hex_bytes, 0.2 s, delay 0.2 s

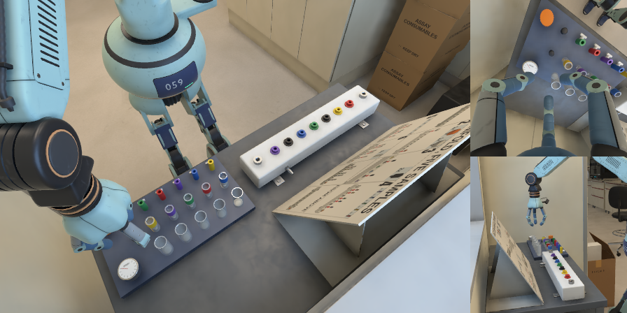R -221 472 158, 0 100 1, 83 -1 56, 45, tips 0 -34 146, 25 14 146, -25 15 146. Base. Camera 592, -5 83 55, 100 5 0

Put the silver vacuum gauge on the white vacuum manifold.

7AB75F8F2800800800A2D800800800800800800800800800800800800
